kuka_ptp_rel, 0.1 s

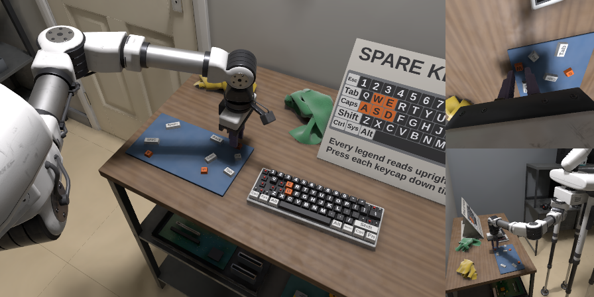R joints -39 93 99 107 92 84 22, 710 -102 860, 0 7 -100, -100 0 0, 22. Torso joints 650. Base. Camera 131 -406 1571, 56 34 -75, 46 -88 -5

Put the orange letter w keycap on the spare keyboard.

PTP_REL {A1 0.01, A2 -0.22, A3 0.29, A4 -0.09, A5 0.29, A6 -0.22, A7 0.03}
